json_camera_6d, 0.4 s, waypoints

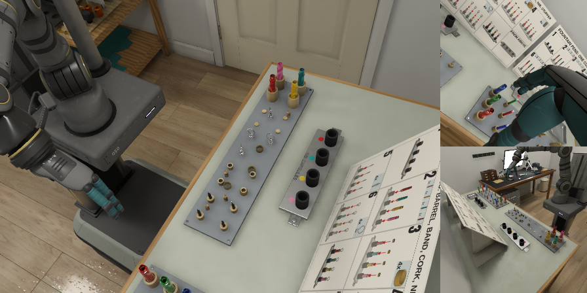R -206 83 649, 12 58 80, 84 37 -39, 81, tips 13 -10 103, 18 89 104, 3 90 105. Base. Camera 1636, -12 -58 -80
{"arm": {"position": [-0.206, 0.083, 0.649], "rotation": [0.527, -0.723, 0.447, 0.842, 0.372, -0.390], "gripper": 0.081, "thumb": [0.013, -0.010, 0.103], "index": [0.018, 0.089, 0.104], "middle": [0.003, 0.090, 0.105]}, "base": [0.000, 0.000, 0.000]}

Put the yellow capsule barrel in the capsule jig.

{"arm": {"position": [-0.205, 0.083, 0.649], "rotation": [0.527, -0.722, 0.448, 0.842, 0.373, -0.390], "gripper": 0.081, "thumb": [0.013, -0.010, 0.103], "index": [0.018, 0.089, 0.104], "middle": [0.003, 0.090, 0.105]}, "base": [0.084, 0.041, -0.004]}
